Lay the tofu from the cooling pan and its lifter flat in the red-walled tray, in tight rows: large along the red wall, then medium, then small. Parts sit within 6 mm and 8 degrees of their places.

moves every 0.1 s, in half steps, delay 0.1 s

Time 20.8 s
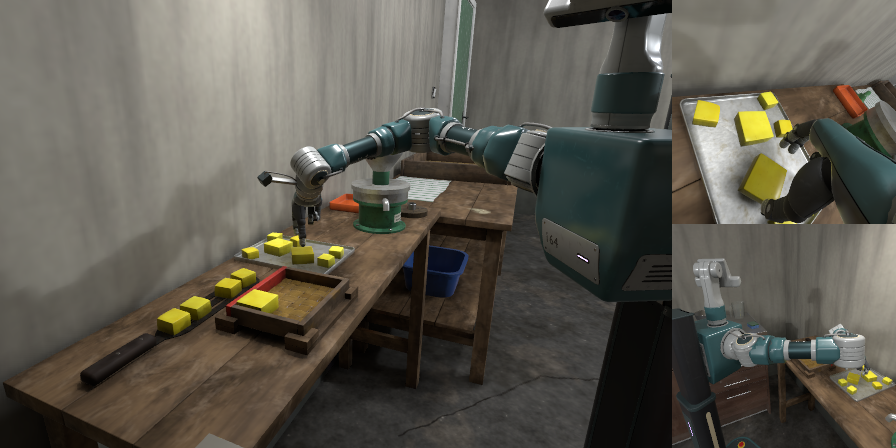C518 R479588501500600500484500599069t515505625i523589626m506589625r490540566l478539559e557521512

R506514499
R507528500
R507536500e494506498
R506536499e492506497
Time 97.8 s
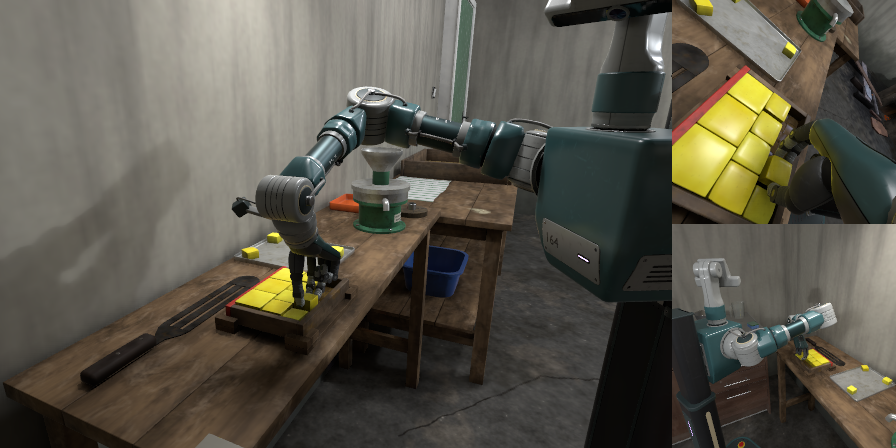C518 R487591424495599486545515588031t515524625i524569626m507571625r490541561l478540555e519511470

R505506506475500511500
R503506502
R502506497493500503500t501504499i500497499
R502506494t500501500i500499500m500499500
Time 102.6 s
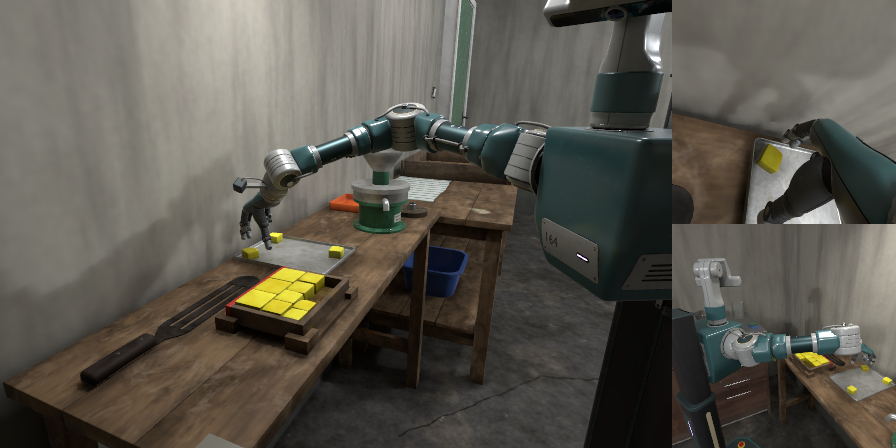C518 R450591501500600500434500575089t515494625i524599626m507599626r490540566l479539559e545519505

hold
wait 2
R501498496
hold
hold
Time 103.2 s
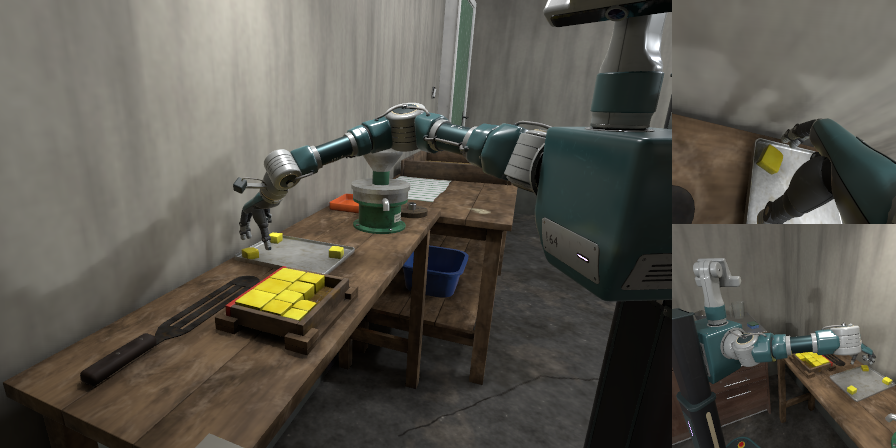C518 R450591501499600500434500575089t515494625i524599626m507599626r490540566l479539559e545519505

hold
R497510500
R493522503502500501500
R493532503
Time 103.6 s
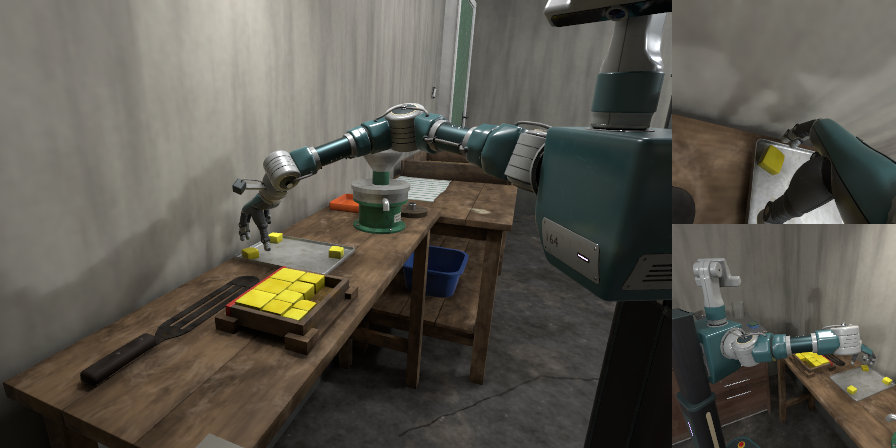C518 R449592501499600500434500575089t515494625i524599626m507599626r490540566l479539559e545519504

R497532500
R500526500
R501516498t500501500i500499500m500498500
R502508501t500503500i500497500m500496500
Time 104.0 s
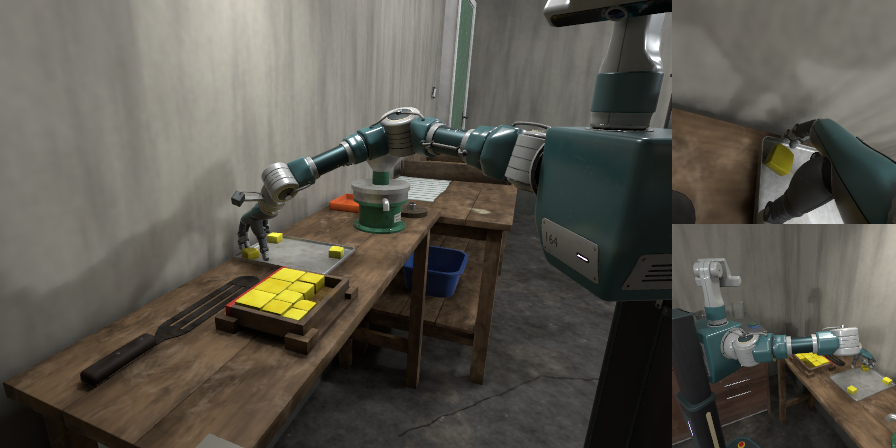C518 R448599502499600500434499575089t515494625i524599626m507599626r490540566l479539559e543522503

R500502503502502501500t500505500i500494500m500493500
R501500506t500510500i500490500m500490500
R501500506t501510500i500490500m500494500
R503500507500500500500t501511500i500491500m500491500
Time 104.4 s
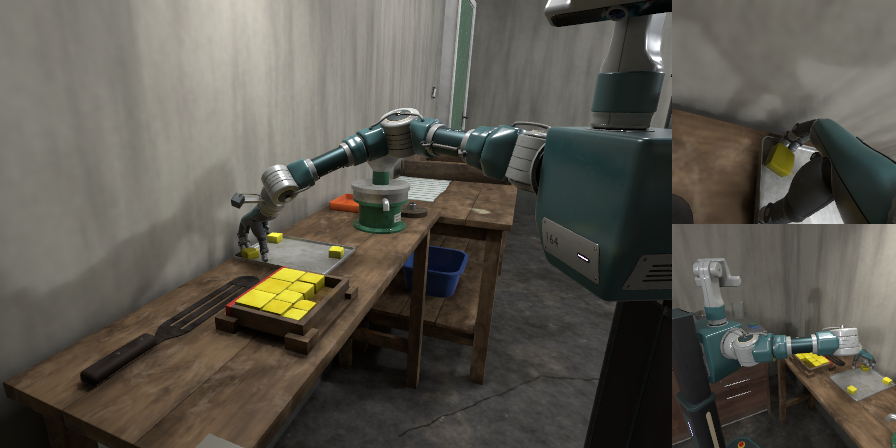C518 R448599503499600501434499575075t515499625i524590626m507590626r490540566l479539559e542522503

R501502508t500511500i500491500m500493500
R501500506t500510500i500490500m500489500
R500496503t500510500i500495500m500495500
R502496501t500508500i500494500m500495500
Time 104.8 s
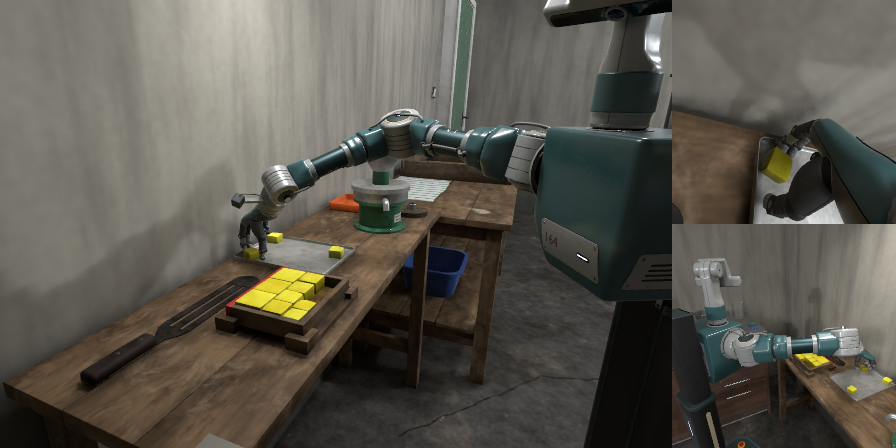C518 R448600504499600500434499575051t515513625i524578626m507579626r490540566l479539559e542523503

Rt500503500i500493500m500494500
Rt500503500
Rt500504500i500492500m500494500
Rt500505500i500492500m500494500
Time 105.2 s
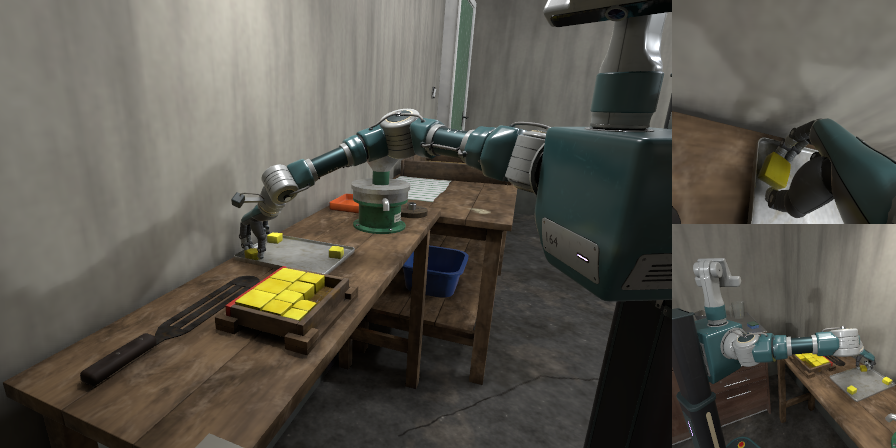C518 R448600505499600501434499575038t515518625i524571626m507573626r490540566l479539559e542523503

Rt500505500i500492500m500494500
Rt500500499i499497499m500494499
Rt500503499i499495498m500499499
Rt501508499i499495499m500499499r500500499l500500499
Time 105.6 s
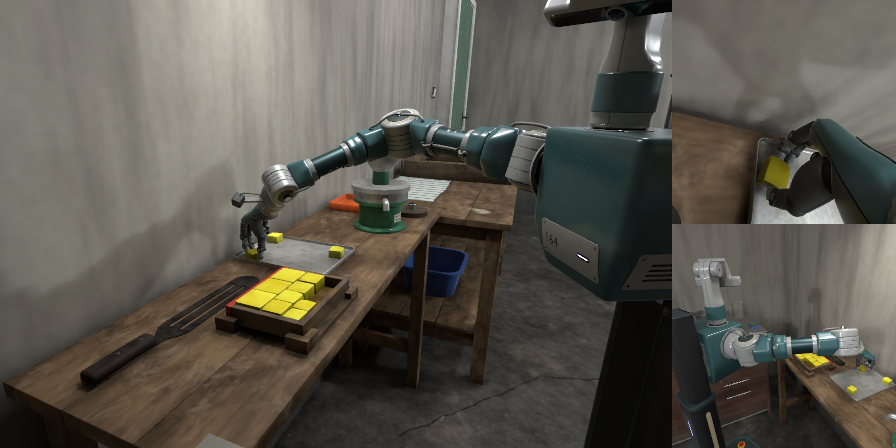C518 R448600505499600501434499575032t515519625i524566626m507567626r490540566l479539559e542523503

Rr500500497l500500498
Rt501507499l501500497
Rm499498500r500500497
R501486498
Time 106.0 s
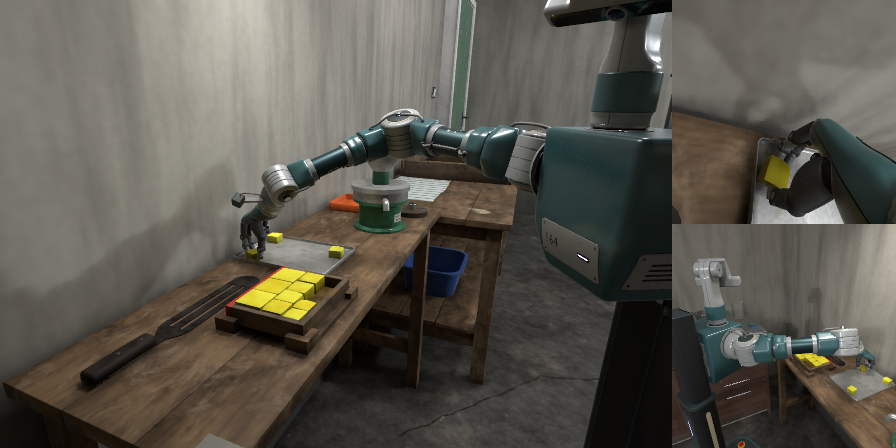C518 R448600505499600501434499575031t515520625i524566626m507568625r490540563l479539557e542523503

R502466497r500501498l500501498
R511444485500506500500
R523428465500516500500
R536432440500526500500
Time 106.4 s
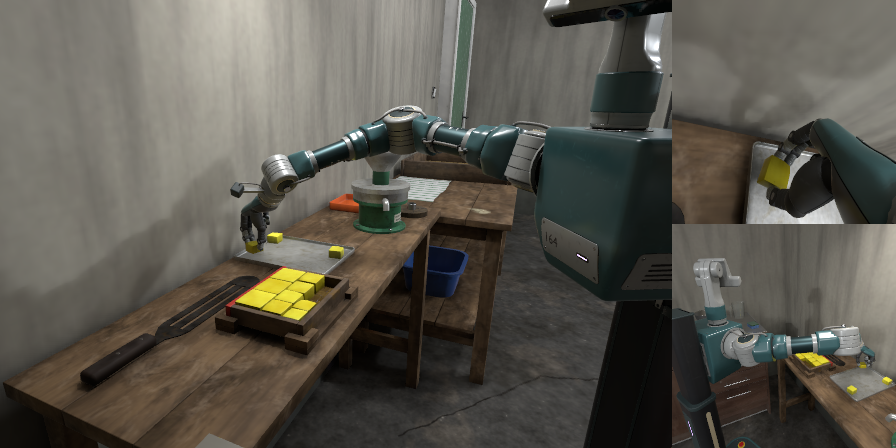C518 R449592503498600500437499577031t515520624i524566626m506568626r490541561l479540555e544521504

R548456416501536498500
R555480399501544498500
R559494395500548497500
R562498394498550499500
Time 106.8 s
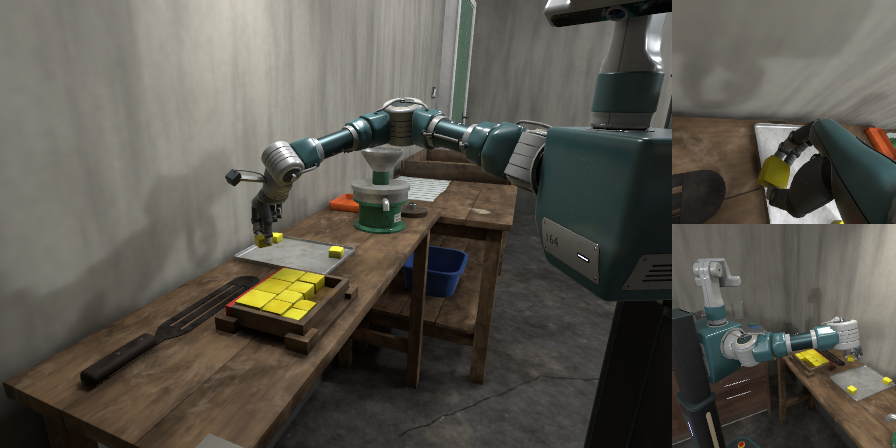C518 R459584485499600501460498591031t515520624i524566626m506568626r490541561l479540555e542516502

R562500394498554499500
R562500394500554497500e448490445
R562502394500554497500
R560500393500552497500e453492442
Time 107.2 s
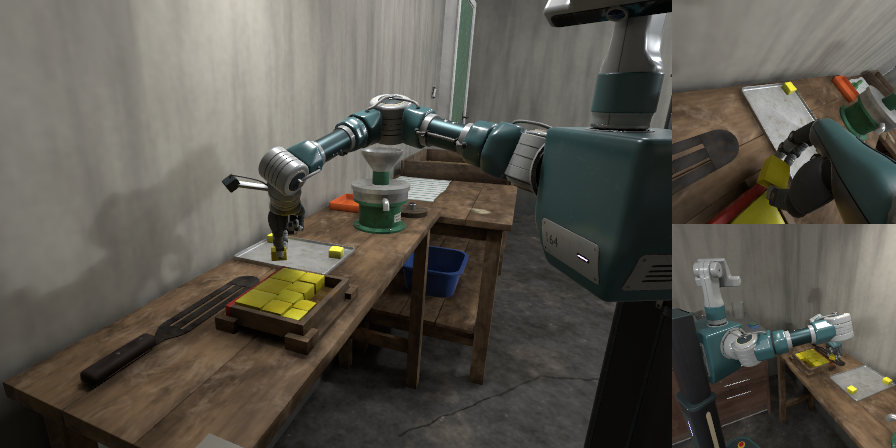C518 R471584464499600501496499600031t515520624i524566626m506568626r490541561l479540555e533514493

R562500394498550496500e454474430
R560500396498546499500e462466430
R558502399498542499500e465480435
R551506416498532499500e474482444
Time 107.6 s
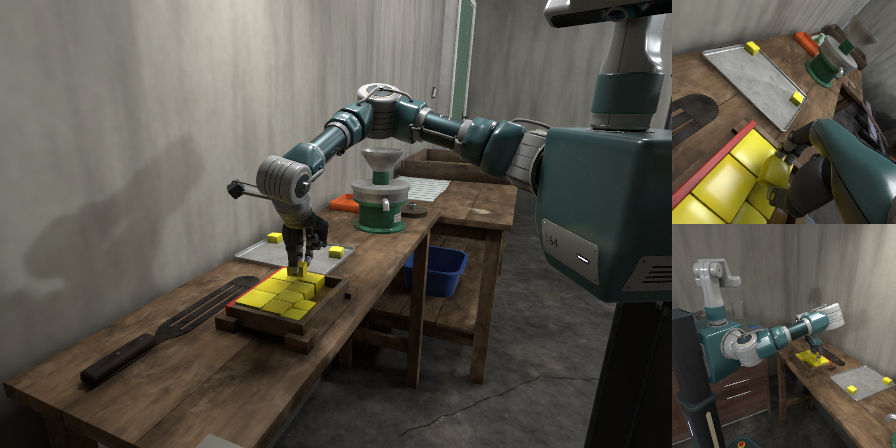C518 R484584443500600501530499595031t515520624i524566626m506568626r490541561l479540555e524509480

R538510436498520499500e482486457
R524510460498512499500e489496475
R511506481
hold
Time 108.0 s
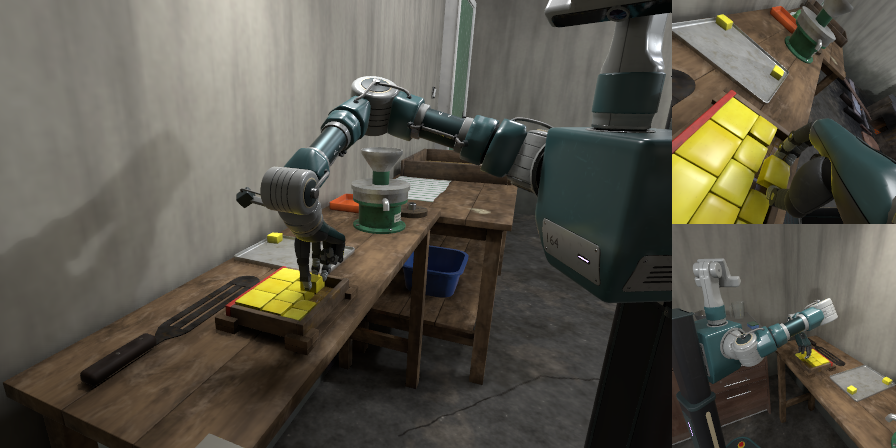C518 R490586431500600500543500590031t515520624i524566626m506568626r490541561l479540555e520506471

Rt500506499
hold
R502502497497504493500
R504506498492510480500
